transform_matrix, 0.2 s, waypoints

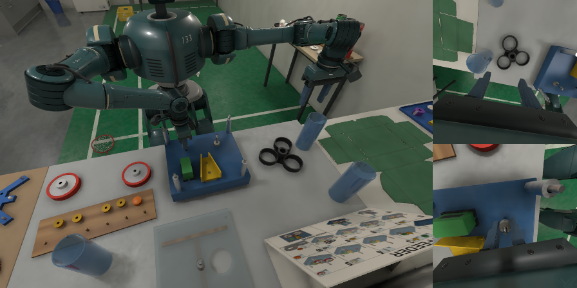R 309 -28 107, 0 0 -100, -100 -5 0, 21. L 416 412 292, 0 0 -100, -7 -100 0, 60. Base. Camera 826 -76 693, -62 22 -76, 32 95 1
right matrix: 0.053 -0.999 0.002 0.309 -0.999 -0.053 -0.001 -0.028 0.001 -0.002 -1.000 0.107; gripper: 0.021
left matrix: 0.997 -0.072 0.000 0.416 -0.072 -0.997 -0.001 0.412 0.000 0.001 -1.000 0.292; gripper: 0.060
base: 0.000 0.000 0.000

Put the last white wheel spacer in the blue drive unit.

right matrix: 0.052 -0.999 0.003 0.309 -0.999 -0.052 0.000 -0.028 0.001 -0.003 -1.000 0.083; gripper: 0.000
left matrix: 0.998 -0.062 0.001 0.417 -0.062 -0.998 0.001 0.411 0.001 -0.001 -1.000 0.291
